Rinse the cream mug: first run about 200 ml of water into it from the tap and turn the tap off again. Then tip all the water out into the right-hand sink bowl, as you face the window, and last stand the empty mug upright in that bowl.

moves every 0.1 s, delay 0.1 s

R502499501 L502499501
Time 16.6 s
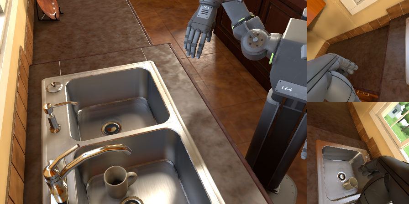C543 R538613430500600500453500412081t513490603i518589604m503590605r489590602l476588586e559591522 L580609341500600500547500588080t513510603i518411604m503410605r489410602l476412586e666571376

Rt500499500i500502500
Rt500493497i500508496m500505498r500502499
Rt499487493i500514492m500512493r500508496l500504497
Rt500483488i500519487m500517488r500515490l499509493
Rt499486489m500512491r500516489l498515486
Ri500510491m500510492r500510492l498513488
Rt501496496i500504496r500507494
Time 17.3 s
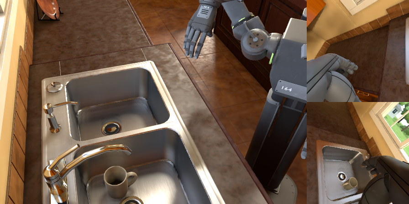C543 R538613431500600500453500412081t512472593i518606594m503605595r489604594l476595581e559591522 L580609341500600500547500588080t513510603i518411604m503410605r489410602l476412586e666571376

hold
Rr500503498l499503496
R502497500l499503496 L502497500
R502491500e500491499 L502491500e499491500
R502481500l499503496e500482499 L502482500e499483500
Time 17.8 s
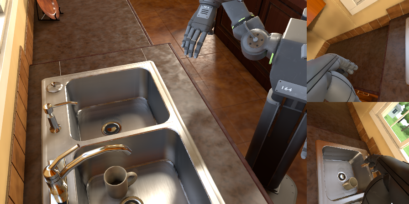C543 R538613430500600500453500412081t513469589i518610590m503611591r489611588l475602574e559591522 L580609341500600500547500588080t513510603i518411604m503410605r489410602l476412586e666571376

R502472500e500474499 L502472500e499475500
R502466501e499470499 L502466501e499472500
R502466501e499469499 L502466501e499471500
R501467501e499470499 L502467501e499470500
R501469500e499470499 L502469500e499471500
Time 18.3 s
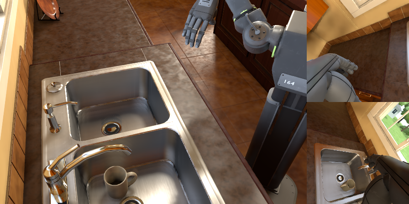C543 R538603430500600500453500412081t513469589i518610590m503611591r489611588l474603572e559582522 L580599341500600500547500588080t513510603i518411604m503410605r489410602l476412586e666562376

R501472500e500471500 L501472500e499471500
R502478500e500473501 L502478500e500472499
R502486501
L502493501
hold
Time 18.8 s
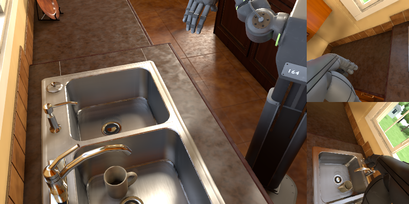C543 R538593430500600500453500412081t513469589i518610590m503611591r489611588l474604572e559571522 L580589340500600500547500588080t513510603i518411604m503410605r489410602l476412586e666552376

hold
hold
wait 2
R502499500
R501501497500499501500
R499505489500496502500e486501492
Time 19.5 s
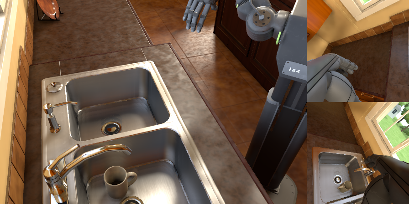C543 R538593430500600500453500412081t513469589i518610590m503611591r489611588l474604571e559571522 L580589341500600500547500588080t513510603i518411604m503410605r489410602l476412586e666551376

R496510479500492503500e473503485
R493517466500487504500e459507477
R491525455498483504500e448514469
R490532445495479504500e439526462
R490539440491478503500e434541458
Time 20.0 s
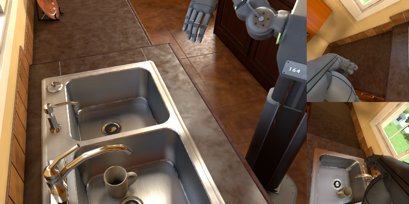C543 R536597422497600500463499407081t513469589i518610590m503611591r489611588l474604571e549572516 L580589341500600500547500588080t513510603i518411604m503410605r489410602l476412586e666551376

R491545437487479501500e434557458
R489551440482482498500e439577460
R486555446478487496500e450594467
R479559457476493495500e466606481
R471562472475501494500e486611495
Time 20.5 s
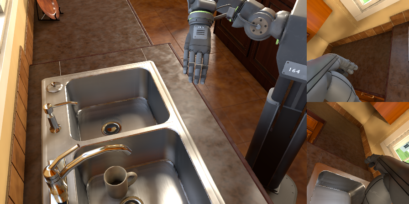C543 R532612400497599487487486402081t513469589i518610590m503611591r489611588l474605571e526592500 L580589340500600500547500588080t513510603i518411604m503410605r489410602l476412586e666551376

R462565489476509495500e505609507
R455567508480516496500e523602521
R451568526484522499500e538589531
R451566541489524501500e548572537
R454562550494525503500e552556539
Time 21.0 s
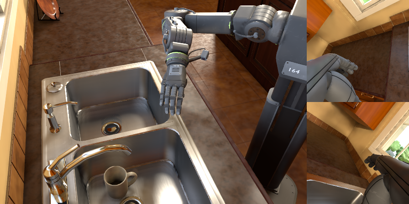C543 R518639391502590456478458412081t513469589i518610590m503611591r489611588l474605571e526632502 L580589341500600500547500588080t513510603i518411604m503410605r489410602l476412586e666551376

R461555554498523504500e550539536
R469545551501520504500e543525530
R479533541502515504500e533515523
R488520528
R495510515502505502500
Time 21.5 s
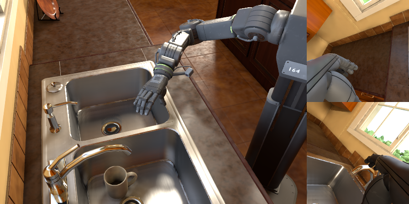C543 R502659409486587453456452424081t513469589i518610590m503611591r489611588l474605571e544649515 L580589341500600500547500588080t513510603i518411604m503410605r489410602l476412586e666551376

hold
R500500502
hold
hold
hold
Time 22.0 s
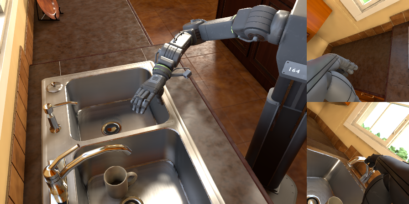C543 R500662412483588455454452425081t513469589i518610590m503611591r489611588l474605571e546649517 L580589341500600500547500588080t513510603i518411604m503410605r489410602l476412586e666551376

hold
hold
R503498500
hold
R503498501
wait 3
R499503498t500502502i500496503m500498502r500497502l501498503
R496507495501501500500t500505504i500494504m500495504r500495504l501497504
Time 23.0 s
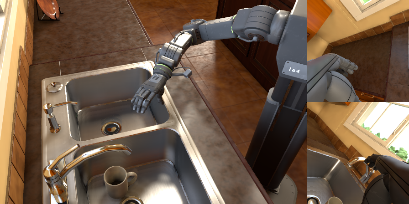C543 R500661413483588455454452425081t513469589i518610590m503611591r489611588l474604571e546650517 L580589341500600500547500588080t513510603i518411604m503410605r489410602l476412586e666551376

R490515489503502500500i500495504m500495504r500495504
R485523483505504500500t500503503i500497502m500496503r500496503l501498502
R478533477507505500500
R474541472509506500500m501500500
R470546469510506501500t500504503i500496503m500498501
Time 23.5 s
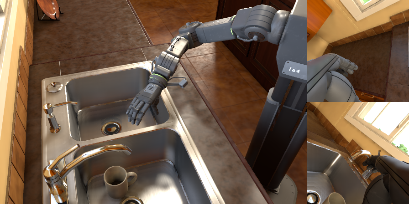C543 R495669407482590460450457425081t513474594i518604595m503605596r489605592l476601575e542650513 L580589341500600500547500588080t513510603i518411604m503410605r489410602l476412586e666551376

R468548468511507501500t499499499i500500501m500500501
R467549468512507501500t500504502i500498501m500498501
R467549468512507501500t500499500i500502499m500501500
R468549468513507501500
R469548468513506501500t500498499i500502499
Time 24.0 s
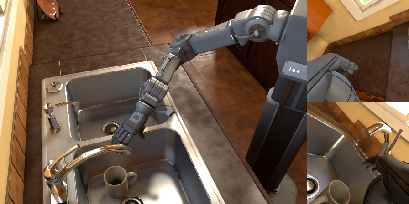C543 R482689395479595476444468424081t513476595i518603596m504604596r489605593l476601575e533654495 L580589341500600500547500588080t513510603i518411604m503410605r489410602l476412586e666551376

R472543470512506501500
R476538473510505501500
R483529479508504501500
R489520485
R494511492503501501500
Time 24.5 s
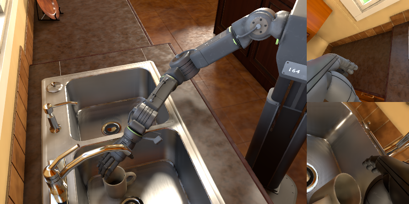C543 R472705385477597491438479424081t513474594i518604595m504605596r489605593l476601575e532661474 L580589340500600500547500588080t513510603i518411604m503410605r489410602l476412586e666550376

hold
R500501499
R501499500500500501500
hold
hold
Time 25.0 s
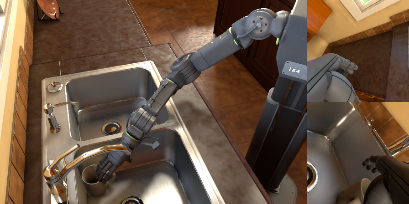C543 R470707384476597493438480424081t513474594i518604595m504605596r489605593l476601575e533662469 L580589341500600500547500588080t513510603i518411604m503410605r489410602l476412586e666550376

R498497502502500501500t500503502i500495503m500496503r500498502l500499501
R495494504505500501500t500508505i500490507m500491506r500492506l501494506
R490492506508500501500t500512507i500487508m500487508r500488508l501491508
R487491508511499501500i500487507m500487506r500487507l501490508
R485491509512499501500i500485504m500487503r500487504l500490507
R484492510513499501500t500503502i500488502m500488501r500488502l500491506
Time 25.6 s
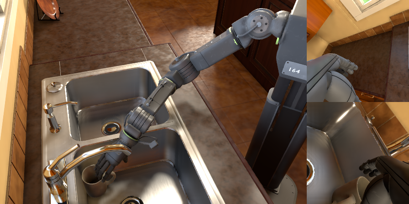C543 R468705385475597499439484423081t513485601i518591603m504592604r489593600l477592583e531660468 L580589341500600500547500588080t513510603i518411604m503410605r489410602l476412586e666550376

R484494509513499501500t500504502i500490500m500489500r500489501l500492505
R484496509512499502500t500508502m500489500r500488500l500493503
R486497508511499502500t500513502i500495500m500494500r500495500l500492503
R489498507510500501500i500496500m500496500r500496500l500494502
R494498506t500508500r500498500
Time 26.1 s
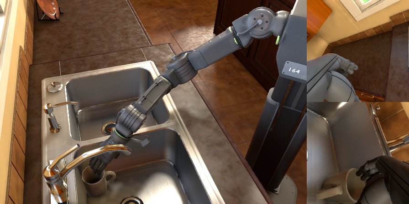C543 R461704389473595515440496420068t513495604i517576605m504575605r490576602l477579590e528656463 L580589341500600500547500588080t513510603i518411604m503410605r489410602l476412586e666550376

R497498503t500510501i500493500m500496500
Rt500501500i500499500m500499500
Rt500502500i500499500
Ri500503500
hold
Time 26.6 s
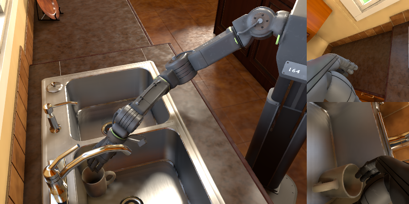C543 R459704390473594521440500420055t513505605i517572605m504573605r490574602l477576591e528655461 L580589341500600500547500588080t513510603i518411604m503410605r489410602l476412586e667550376

Ri500496500m500497500r500497500l500495501
R501502501t500504499i500494500m500495500r500495500l500493501
R501506501r500495500
R500512501t500504500i500495500m500495500r500495500l500496500
R500518501t499506500i500495500m500496500r500495500l500496500
R500521501i500495500m500495500r500495500l500496500
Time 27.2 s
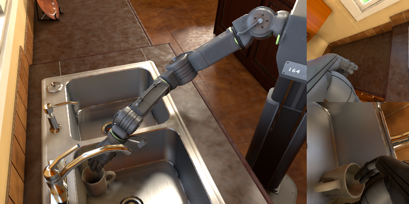C543 R458706390473594521440500420044t513510604i517565605m504567605r490567602l477568592e528655460 L580589341500600500547500588080t513510603i518411604m503410605r489410602l476412586e666550376

R501521500t500505500i500495500m500496500r500495500l500496500
R501517500t500504500i500496500m500496500r500495500l500496500
R501513500t500504500i500496500m500496500r500495500l500496500
Rt500504500i500496500m500496500r500495500l500496500
R502503501t500504500i500496500m500496500r500495500l500495500
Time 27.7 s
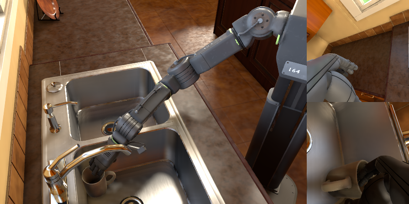C543 R458713390473594521440500420031t513516604i517559605m504561605r490560602l476562592e530657457 L580589341500600500547500588080t513510603i518411604m503410605r489410602l476412586e666550376

R502500501t500504500i500496500m500496500r500495500l500495500
Rt500504500i500496500m500496500r500495500l501494500
Rt500504500i500495500m500496500r500495500l501494500
Rt500504500i501500500m500496500r500495500l500494500
Rt500504500i500501500m500496500r500495500l500494500
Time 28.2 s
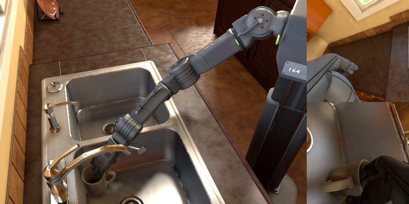C543 R458714390473594521440500420018t513522604i517553606m504554605r490552602l477553592e530658457 L580589341500600500547500588080t513510603i518411604m503410605r489410602l476412586e667550376

Rt500504500m500496500r500495500l500494500
Rt500504500m500496500r500499500l500494500
Rt500505500m500496500
Rt500505500m500496500
Rt500505500m500495500
